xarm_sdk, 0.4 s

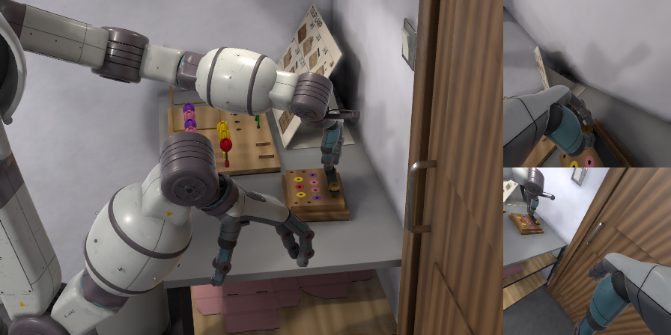R 419 -407 257, 0 0 -100, 100 0 0, 119, tips 21 -13 152, 30 130 154, 6 130 155. L 852 118 81, 0 1 -100, -65 -76 -1, 13, tips 22 -42 152, 34 -75 154, 8 -76 153. Base. Camera -42 -1424 1068, 36 80 -49, 90 -42 -3
right.set_servo_cartesian([419.0, -406.6, 257.3, 180.0, -0.1, 90.0])
right.set_gripper_position(850)
right.move_thumb(21.3, -13.5, 151.9)
right.move_index(30.0, 129.6, 153.6)
right.move_middle(5.7, 130.2, 154.5)
left.set_servo_cartesian([852.4, 117.7, 81.0, -179.6, 0.3, -40.4])
left.set_gripper_position(91)
left.move_thumb(22.3, -42.2, 151.8)
left.move_index(33.9, -75.1, 153.6)
left.move_middle(8.4, -75.5, 153.4)
base.move(0.0, 0.0, 0.0)

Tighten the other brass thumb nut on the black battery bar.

right.set_servo_cartesian([418.4, -406.3, 257.4, 180.0, 0.0, 90.0])
left.set_servo_cartesian([848.0, 120.5, 82.0, -179.9, -0.6, -89.9])
left.set_gripper_position(3)
left.move_thumb(24.8, -68.6, 141.7)
left.move_index(30.7, -59.8, 148.0)
left.move_middle(8.2, -61.4, 147.5)
base.move(0.0, 0.2, 0.0)
